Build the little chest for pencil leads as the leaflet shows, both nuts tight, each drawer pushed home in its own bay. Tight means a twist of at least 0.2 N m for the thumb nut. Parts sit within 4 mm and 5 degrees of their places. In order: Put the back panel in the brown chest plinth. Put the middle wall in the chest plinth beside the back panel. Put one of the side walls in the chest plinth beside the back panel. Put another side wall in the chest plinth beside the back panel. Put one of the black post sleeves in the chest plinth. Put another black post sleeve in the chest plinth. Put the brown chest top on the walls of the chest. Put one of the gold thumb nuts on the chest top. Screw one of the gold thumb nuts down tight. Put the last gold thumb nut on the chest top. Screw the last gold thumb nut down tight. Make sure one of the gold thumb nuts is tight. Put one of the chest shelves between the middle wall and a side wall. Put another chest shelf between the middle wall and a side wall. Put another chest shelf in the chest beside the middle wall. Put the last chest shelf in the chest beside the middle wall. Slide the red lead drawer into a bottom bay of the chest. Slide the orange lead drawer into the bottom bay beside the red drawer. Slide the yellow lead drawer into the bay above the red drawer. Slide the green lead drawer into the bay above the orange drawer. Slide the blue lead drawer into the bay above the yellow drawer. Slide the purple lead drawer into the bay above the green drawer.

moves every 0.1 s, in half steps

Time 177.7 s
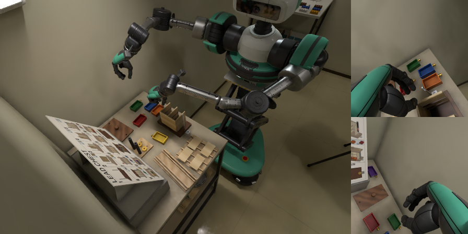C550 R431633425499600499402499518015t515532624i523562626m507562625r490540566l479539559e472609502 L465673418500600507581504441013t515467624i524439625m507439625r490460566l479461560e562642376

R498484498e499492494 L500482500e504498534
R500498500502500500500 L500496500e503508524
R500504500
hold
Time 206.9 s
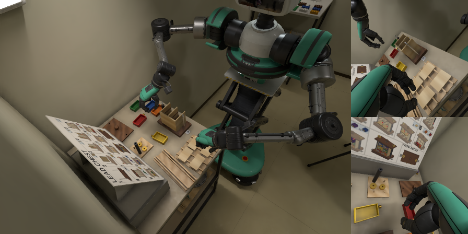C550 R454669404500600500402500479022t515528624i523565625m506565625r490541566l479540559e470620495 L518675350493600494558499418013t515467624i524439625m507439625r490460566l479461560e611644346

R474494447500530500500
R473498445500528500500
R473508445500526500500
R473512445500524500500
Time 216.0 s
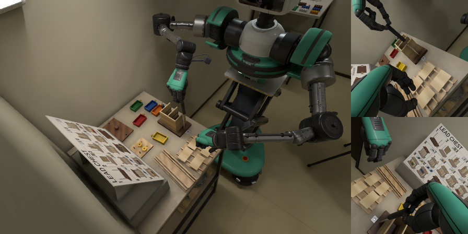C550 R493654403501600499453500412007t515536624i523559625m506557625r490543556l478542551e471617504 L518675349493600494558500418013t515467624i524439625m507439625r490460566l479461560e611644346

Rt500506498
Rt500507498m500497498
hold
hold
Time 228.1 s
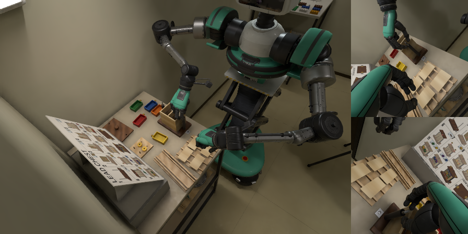C550 R492680402494600503453500412020t514529624i524564625m506565626r490541566l479540559e471625501 L518675350493600494558500418013t515467624i524439625m507439625r490460566l479461560e611644346

R492440503500502500500
R474452505500508498500
R454468505500514498500
R436482506498518498500
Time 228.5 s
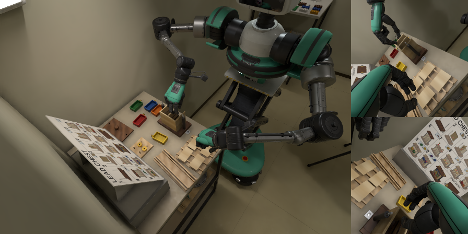C550 R485671403495600503446500416020t514529624i524564625m506565626r490541566l478539560e471622503 L518675350493600494558500418013t515467624i524439625m507439625r490460566l479461560e611644346

R428490507498520498500
R426494507498522498500
R429492508498522498500
R431492510498520498500
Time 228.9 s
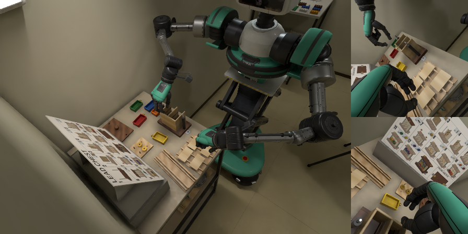C550 R469670405498600502434500425020t514529624i524564625m506565626r490541566l478539560e472622507 L518675350493600494558500418013t515467624i524439625m507439625r490460566l479461560e611644346

R429492508498520498500
R429492508498522498500
R428492507498522498500
R426494507498520498500
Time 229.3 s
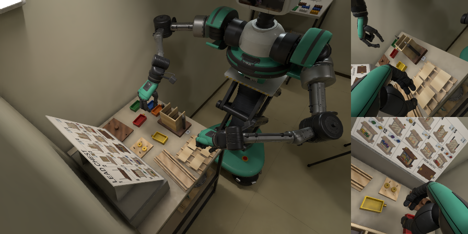C550 R453668407500600500422500437020t514529624i524564625m506565626r490541566l478539560e472621508 L518675350493600494558500418013t515467624i524439625m507439625r490460566l479461560e611644346

R428500507498520500500e497494494
R430508506500520500500
R430514504500518500500
R430520504500518500500
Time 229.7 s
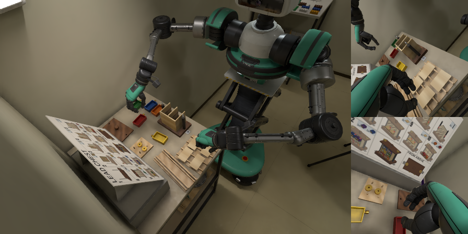C550 R437670408501600500414501449020t514529624i524564625m506565626r490541566l478539560e472621506 L518675349493600494558500418013t515467624i524439625m507439625r490460566l479461560e611645346

R432524506500516502500
R434524504498516502500
R434526504498516502500
R434524502500518502500
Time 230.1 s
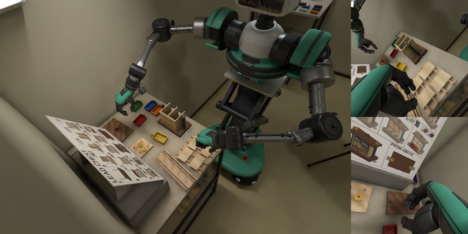C550 R423676409500600500409500460020t514529624i524564625m506565626r490541566l478539560e471623501 L518675350493600494558500418013t515467624i524439625m507439625r490460566l479461560e611645346

R434524502500518502500
R434524504500516500500
R436526504500516500500
R438528501500516502500
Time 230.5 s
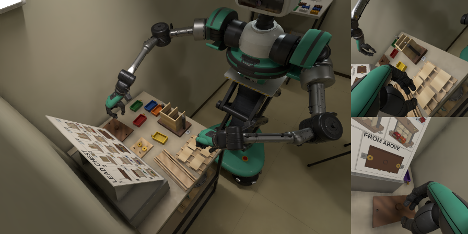C550 R408682409501600500404501471020t514529624i524564625m506565626r490541566l478539560e470625493 L518675350493600494558500418013t515467624i524439625m507439625r490460566l479461560e611645346

R448536500498514502500
R462548499498508502500
R475556497
R485554496
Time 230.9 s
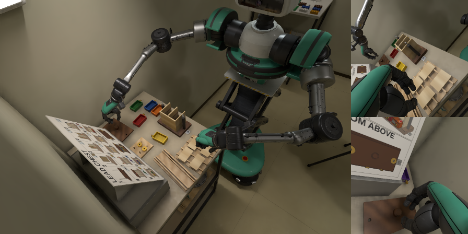C550 R400693409501600500403501476020t514529624i524564625m506565626r490541566l478539560e470629486 L518675350493600494558500418013t515467624i524439625m507439625r490460566l479461560e611645346

R492544497
R494532497
R494522499
hold
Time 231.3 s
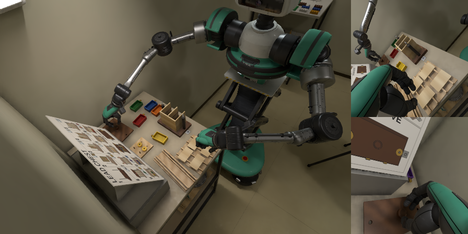C550 R399699408500600500403500476020t514529624i524564625m506565626r490541566l478539560e471632483 L518675350493600494558500418013t515467624i524439625m507439625r490460566l479461560e611645346

hold
hold
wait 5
R500504500500502500500t501495500i500505500m500504500
R498508500t501493500i500507500m500506500
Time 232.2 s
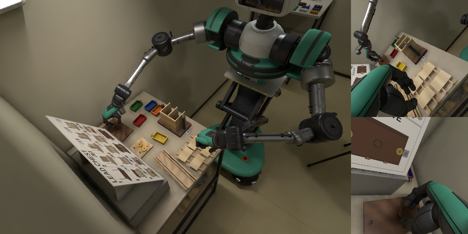C550 R399700408500600500403500477024t515527624i524567625m506567626r490541566l478539560e471632482 L518675350493600494558500418013t515467624i524439625m507439625r490460566l479461560e611645346

R498510502
R498510502t500497500
R498512500
R500514498
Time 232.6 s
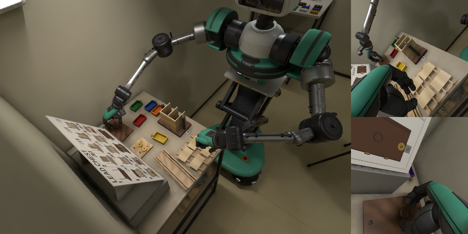C550 R398702408500600500403500477033t515523624i524571625m506571626r490541566l478539560e471633482 L518675350493600494558500418013t515467624i524439625m507439625r490460566l479461560e611645346

R500514500
R500514500
R500512500
R500508502
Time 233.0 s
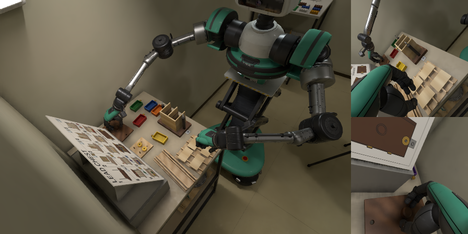C550 R398705408500600500403500477033t515523624i524571625m506571626r490541566l478539560e471635480 L518675350493600494558500418013t515467624i524439625m507439625r490460566l479461560e611645346

R500504502
R500504500
hold
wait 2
Rt500505500i500495500m500494500
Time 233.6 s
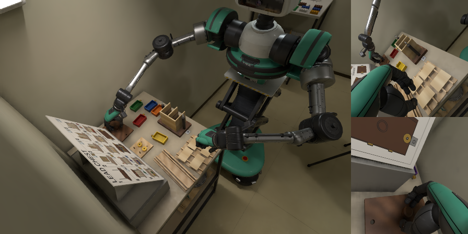C550 R398706408500600500403500477033t515523624i524571625m506571626r490541566l478539560e472635480 L518675349493600494558500418013t515467624i524439625m507439625r490460566l479461560e611645346

hold
Rt500505500i500495500m500494500
Rt500504500i500495500m500494499
Rt500504500i500495500m500494499
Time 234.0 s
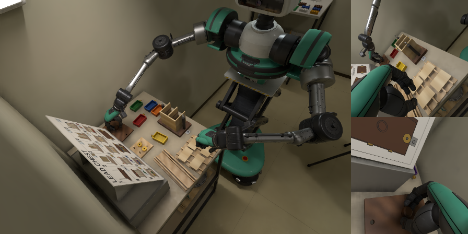C550 R398706408500600500403500477021t515528624i524565625m506564626r490541566l478539560e471635480 L518675350493600494558500418013t515467624i524439625m507439625r490460566l479461560e611645346

Rt500504500i500495500m500500499
Rt500499500i500495500
Rt500503499i499498499m500497499
Rt500510497i499496498m500494498r500500498l501500498
Rt501511497m500494499r500500497
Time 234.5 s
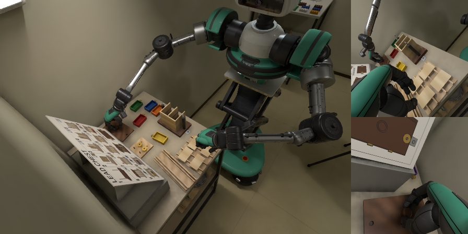C550 R398706408500600500403500477017t515529624i524561625m506562625r490541565l479539559e472635480 L518675350493600494558500418013t515467624i524439625m507439625r490460566l479461560e611645346

Rt501512497i499495499l501501497
Rt501512497i499495499m500495499r500500497
Rm500494498r500500497l501500497
Rl500500498
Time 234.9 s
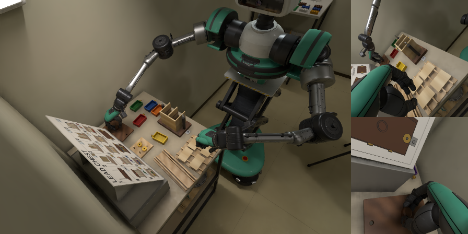C550 R398706408500600500403500477016t515530624i524561625m506561625r490541562l479540556e472635480 L518675350493600494558500418013t515467624i524439625m507439625r490460566l479461560e611645346

Rr500500497l500500498
Rl500500498
hold
Rr500501497l500501498
hold
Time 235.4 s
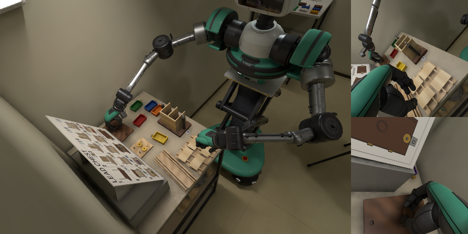C550 R398706408500600500403500477016t515530624i524561625m506561625r490541558l479540552e471635480 L518675350493600494558500418013t515467624i524439625m507439625r490460566l479461560e611645346

Rt501513496i499494498m500494497
R500498500r500501499l500501499
R500496500m500493497
R500490500t501514496r500501499
R500482500
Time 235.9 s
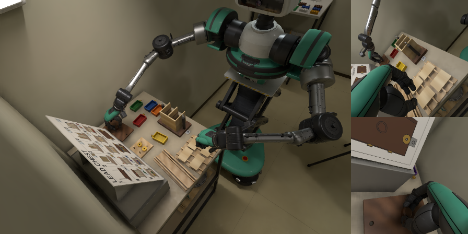C550 R398705408500600500403500477016t515530624i524561625m506561625r490542556l478541551e471635480 L518675349493600494558500418013t515467624i524439625m507439625r490460566l479461560e611645346

R502472502
R507464505
R513460507t501515496i499493498m499492497r500501500
R519456506t502516495
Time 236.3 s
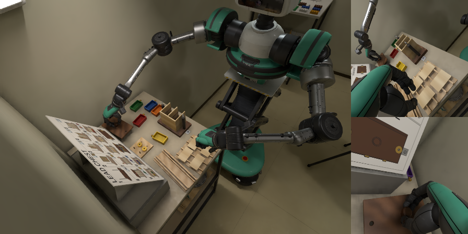C550 R399698409500600500403500477016t515530624i524561625m506561625r490543556l478541551e471632484 L518675349493600494558500418013t515467624i524439625m507439625r490460566l479461560e611645346

R525458505
R529460507
R529462507i498492497
R529460505
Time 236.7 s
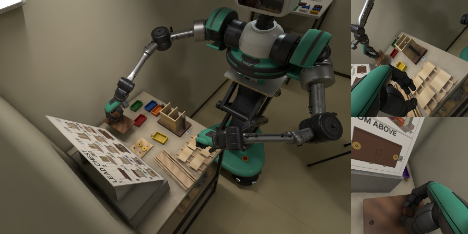C550 R405690410500600500403499477015t516531624i524561625m506561625r490543556l478541551e470628491 L518675350493600494558500418013t515467624i524439625m507439625r490460566l479461560e611645346

R529460505
R529460507e501478522
R529460507
R531460506
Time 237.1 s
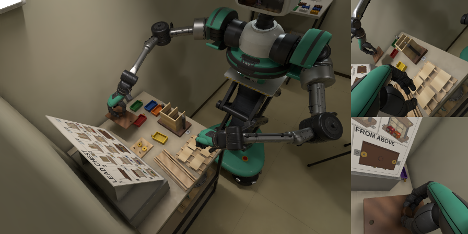C550 R411682411499600499403499477015t516531624i524561625m506561625r490543556l478541551e470624496 L518675349493600494558500418013t515467624i524439625m507439625r490460566l479461560e611644346

R531462506
R531460504
R533462504
R537468504
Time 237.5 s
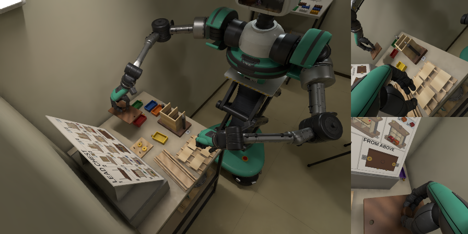C550 R418673413500600499403500477015t516531624i524561625m506561625r490543556l478541551e471622500 L518675350493600494558500418013t515467624i524439625m507439625r490460566l479461560e611645346

R541476503500502500500
R546488501
R550494500502502498500t500516495m500491496
R549496502502502498500
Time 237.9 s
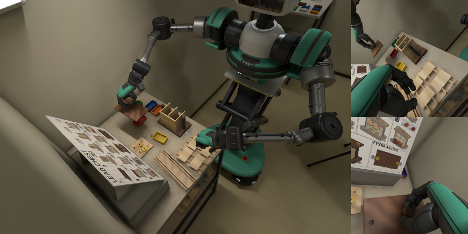C550 R428670413500600500402500478015t516531624i524561625m506561625r490543556l478541551e471621503 L518675350493600494558500418013t515467624i524439625m507439625r490460566l479461560e611645346

R547496503500502498500
R549496502500504500500
R549496502
R549496502500502498500
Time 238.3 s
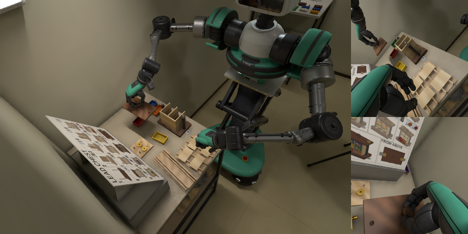C550 R439669414499600499402499480015t515531624i524561625m506561625r490543556l478541551e471621504 L518675350493600494558500418013t515467624i524439625m507439625r490460566l479461560e611645346

R549496504500502498500
R547494503
R546494501500502500500
R548494500500504500500
